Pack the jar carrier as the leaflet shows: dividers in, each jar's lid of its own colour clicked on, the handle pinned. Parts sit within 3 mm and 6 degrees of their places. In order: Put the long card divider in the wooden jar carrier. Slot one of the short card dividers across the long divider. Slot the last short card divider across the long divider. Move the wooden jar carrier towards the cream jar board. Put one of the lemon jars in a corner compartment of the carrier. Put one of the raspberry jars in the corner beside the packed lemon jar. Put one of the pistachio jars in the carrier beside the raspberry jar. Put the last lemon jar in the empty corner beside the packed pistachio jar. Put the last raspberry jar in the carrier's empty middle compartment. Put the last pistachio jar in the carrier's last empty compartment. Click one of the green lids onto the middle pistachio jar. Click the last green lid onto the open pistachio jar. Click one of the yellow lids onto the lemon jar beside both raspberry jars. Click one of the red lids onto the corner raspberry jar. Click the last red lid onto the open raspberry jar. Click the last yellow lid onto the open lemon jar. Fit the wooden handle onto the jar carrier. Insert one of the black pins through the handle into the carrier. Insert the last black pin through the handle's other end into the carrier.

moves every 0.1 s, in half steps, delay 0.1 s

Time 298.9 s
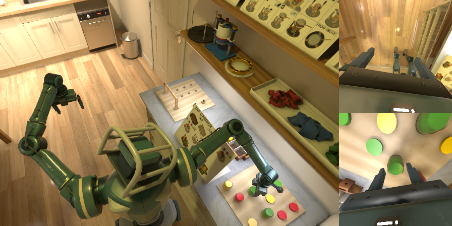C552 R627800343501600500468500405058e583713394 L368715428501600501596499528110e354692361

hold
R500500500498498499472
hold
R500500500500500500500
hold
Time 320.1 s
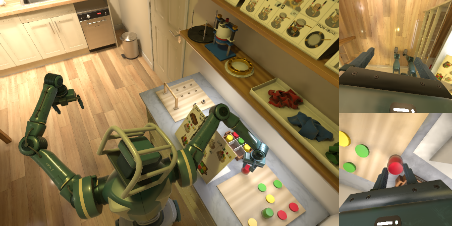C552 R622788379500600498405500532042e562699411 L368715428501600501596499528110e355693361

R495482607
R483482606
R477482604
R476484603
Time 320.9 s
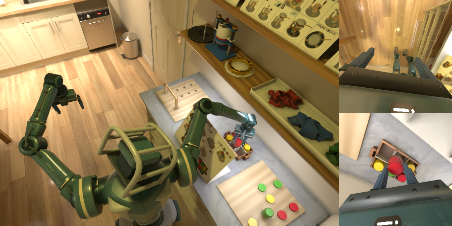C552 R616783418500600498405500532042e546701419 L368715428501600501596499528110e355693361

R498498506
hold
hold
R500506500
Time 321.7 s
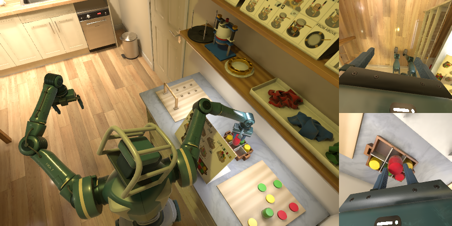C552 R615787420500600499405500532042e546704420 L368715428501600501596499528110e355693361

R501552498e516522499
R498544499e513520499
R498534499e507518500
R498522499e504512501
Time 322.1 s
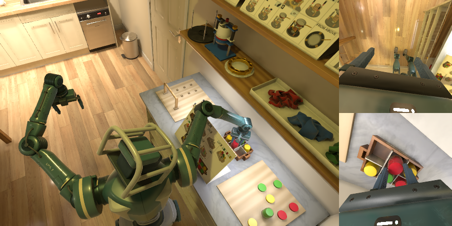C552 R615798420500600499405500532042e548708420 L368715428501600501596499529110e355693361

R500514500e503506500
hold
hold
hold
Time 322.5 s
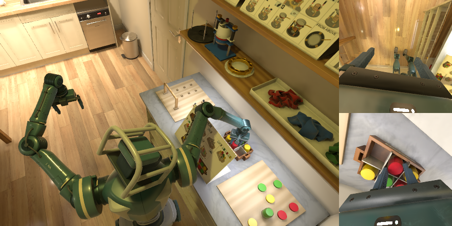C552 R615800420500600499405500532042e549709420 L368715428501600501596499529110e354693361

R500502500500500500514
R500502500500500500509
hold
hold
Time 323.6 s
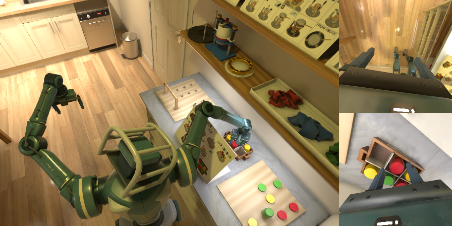C552 R615797418500600499405500532058e549707419 L368715428501600501596499528110e355693361

R522488403
R523494396
R524498394
R525500393
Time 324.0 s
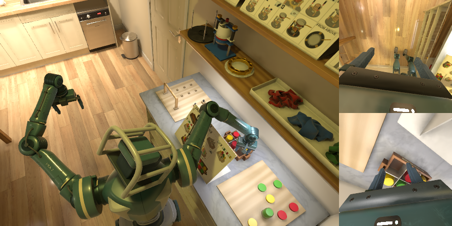C552 R620793399500600500405500532058e555703416 L368715428501600501596499528110e355693361

R525500393
R523498391
R522498393
R522498390
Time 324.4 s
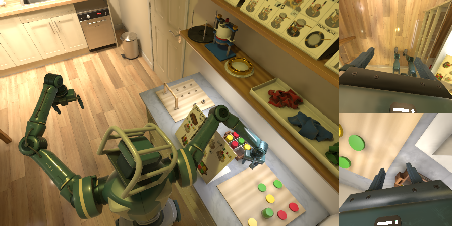C552 R625793376500600500405500532058e567703409 L368715428501600501596499528110e355693361

R522496390
R523494391
R525494393
R525496393
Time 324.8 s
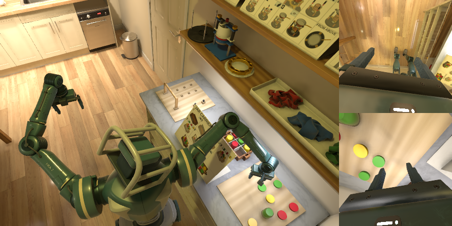C552 R630792350500600500405500532058e581707396 L368715428501600501596499528110e355693361

R525498393
R524498394
R523498396
R520500403
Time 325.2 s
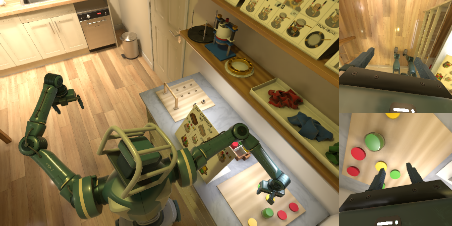C552 R635792331500600500405500532058e589712385 L368715428501600501596499528110e355693361

R518504420
R513508448
R509510474
hold
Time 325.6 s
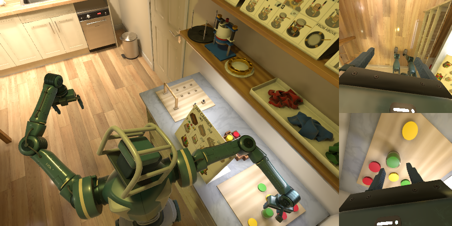C552 R639793313500600500405500532058e595719371 L368715428501600501596499528110e355693361

R501502498
R500500500
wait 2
R502506501
R502516501
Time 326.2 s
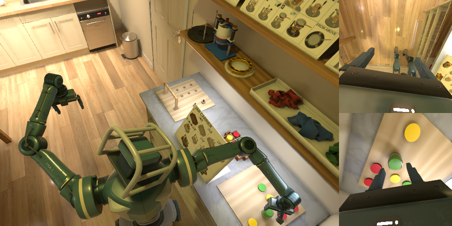C552 R639793313500600499405500532058e595719371 L368715428501600501596499528110e355693361

R501526498
R501530498498498499500
R500526500
R500518500
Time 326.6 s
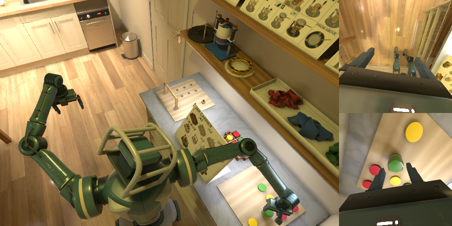C552 R639799313500600499405501531058e595720370 L368715428501600501596499528110e355693361

hold
R500504500
hold
hold
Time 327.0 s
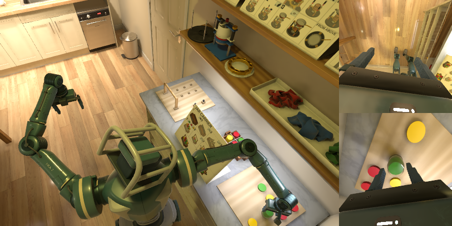C552 R639800313500600499405501531058e595720369 L368715428501600501596499528110e355693361

R500500500500500500472
hold
hold
hold
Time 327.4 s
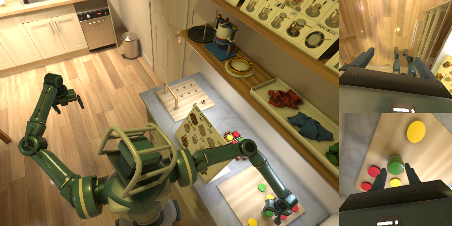C552 R639800313500600499405501531043e595720369 L368715428501600501596499528110e355693361

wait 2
R500498500
R500490503
R499480512
R493470534
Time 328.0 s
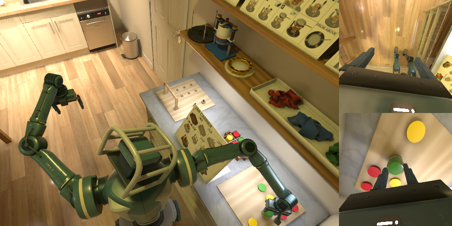C552 R639800313500600499405501531042e595720369 L368715428501600501596499528110e355693361

R489466561
R483470586
R479480605
R477486611
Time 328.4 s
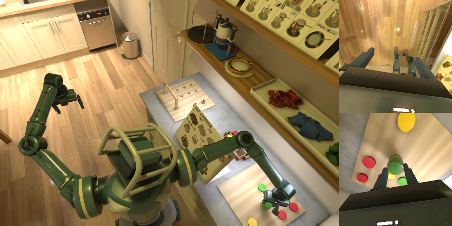C552 R637794325501600499405501531042e591714380 L368715428501600501596499529110e355693361

R477486611
R477484611
R479482613
R480480614
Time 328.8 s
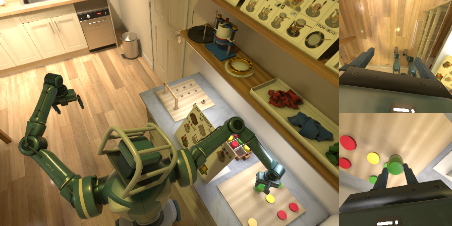C552 R633791348501600498405501532042e581706395 L368715428501600501596499528110e355693361

R480480614
R482482612
R483484610502500501500
R481484609
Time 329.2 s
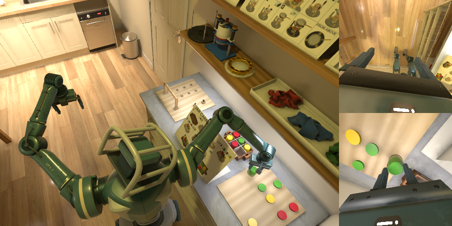C552 R628786375501600498405501532042e566701409 L368715428501600501596499528110e355693361

R480484611
R478482610
R478484600
R481488578
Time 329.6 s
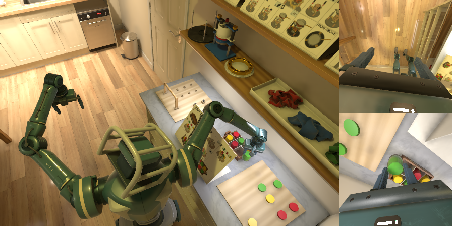C552 R624783398500600499405501532042e554700415 L368715428501600501596499528110e355693361

R488492551
R494496525
hold
hold
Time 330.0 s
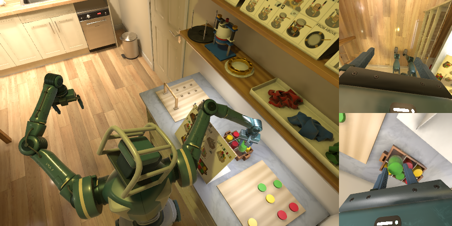C552 R621782407500600499405500532042e551700417 L368715428501600501596499528110e355693361

hold
R500508500
R500518503
R502534504
R502546501
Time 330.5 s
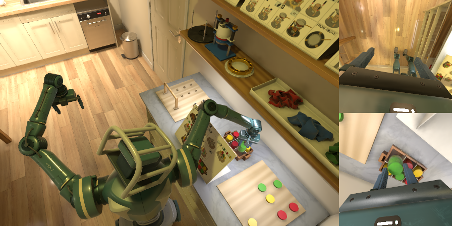C552 R621784407500600499405500532042e552701417 L368715428501600501596499528110e355693361

R501554498
R500554500
R500546500
R500536500
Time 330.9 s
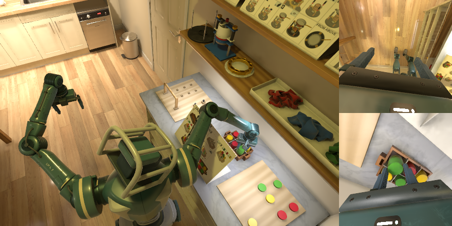C552 R622796408500600499405500532042e555708417 L368715428501600501596499528110e355693361

R500524500
R500514500
R500506500
hold
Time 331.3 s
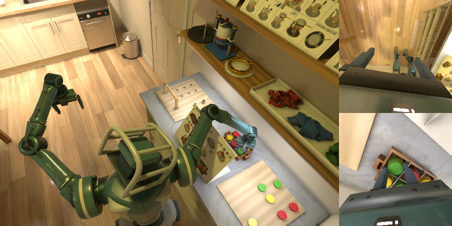C552 R622801408500600499405500532042e556710417 L368715428501600501596499528110e355693361

hold
R500502500500500503515
R500502500502500501509
hold
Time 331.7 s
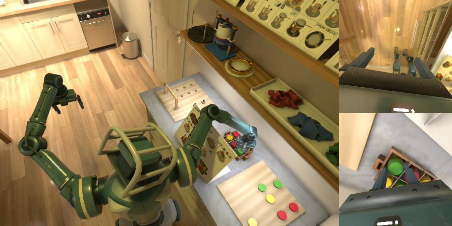C552 R622801408500600499405500532051e556710416 L368715428501600501596499528110e355693361

R499500502500500500500
hold
R500500500
hold
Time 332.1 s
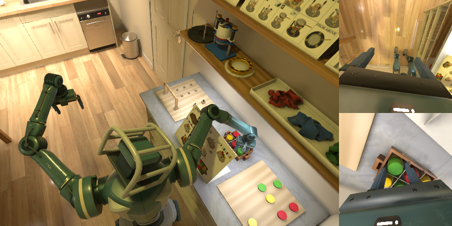C552 R622801408500600499405500532051e556710417 L368715428501600501596499528110e355693361

hold
R500490500
R499478502
R499460502
R500448500
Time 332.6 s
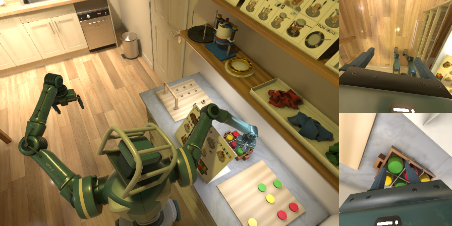C552 R622797408500600499405500532051e555708417 L368715428501600501596499528110e355693361

R500450500
R501464498
R501482498
hold
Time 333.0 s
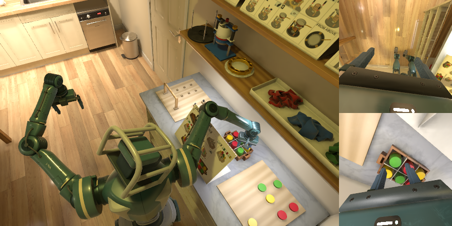C552 R622789408500600499405500532051e553704417 L368715428501600501596499528110e355693361

hold
B499500500
B492496496
B479489491
B465482485
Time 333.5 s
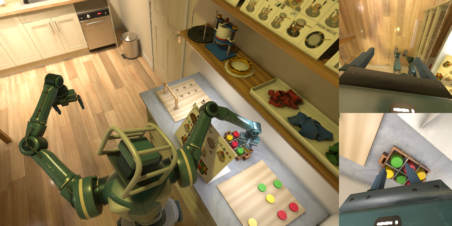C552 R625788404500600499405500533051e557704413 L371716427502600500596498527110e358693359

B455477481
B452476479
B456478481
B466483485
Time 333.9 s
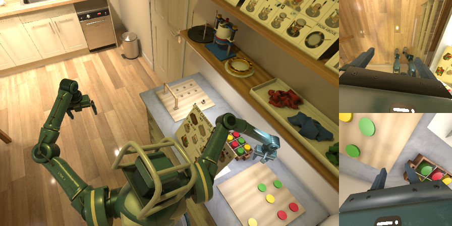C552 R645789378499600499408500538051e577704392 L393715415501600501598499522110e375693350

B480490491
hold
hold
hold
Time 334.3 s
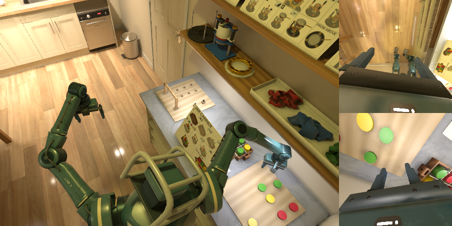C552 R650789371499600500408500540051e583704386 L399715412501600501598499520110e380693347

hold
hold
hold
hold
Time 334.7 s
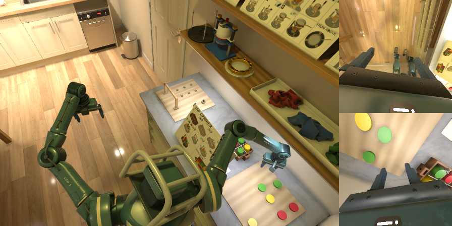C552 R649789372499600499408500539051e582704387 L398715413501600501598499520110e379693347

R498506492500500500511
R496516479500498500500
R493530461500496500500
R489542447500494500500
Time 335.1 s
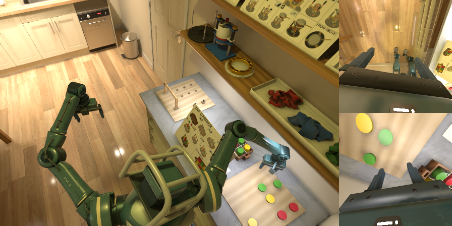C552 R649792367500600499408500538062e583704386 L398715413501600501598499520110e379693347

R486548434500494500500
R486550429500492500500
R488546437498494499500
R491538453498496499500
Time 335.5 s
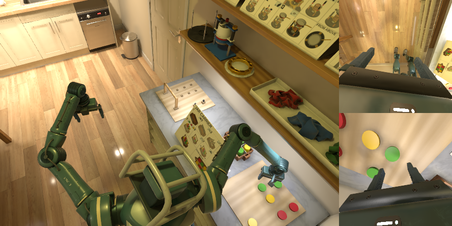C552 R646802354500600499406500534062e589707383 L398715413501600501598499520110e379693347

R495526474
R497516489500498500500
R499508497
hold
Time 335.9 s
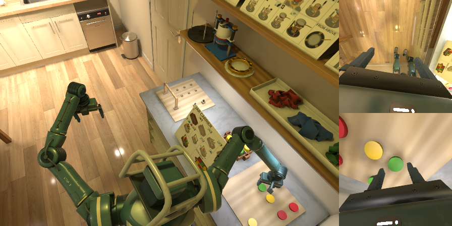C552 R645806350500600499405500532062e591708381 L398715413501600501598499520110e379693347

hold
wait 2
R500508500
R500516500
R501526503
